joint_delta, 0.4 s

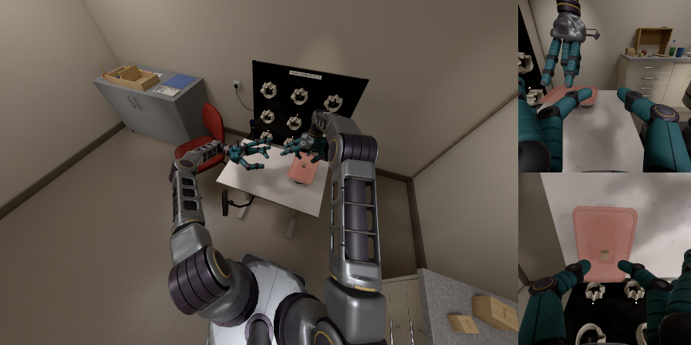R joints -22 69 -19 55 -3 57 -74, 893 22 916, 8 1 -100, 0 100 1, 61, tips 0 -46 232, 37 163 207, 0 43 235, -37 162 208. L joints 51 83 43 46 15 97 -30, 739 282 944, -1 -100 1, -100 1 0, 56, tips 0 43 232, 37 -164 207, 0 -41 234, -37 -164 206. Torso joints 110. Camera 48 31 1804, 55 22 -80, 37 -93 0

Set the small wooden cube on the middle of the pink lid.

R485472495532500508504499t500500500i500501499m500500500r500502498 L500499500502500498500499t500499500i500500501m500501500r500500500
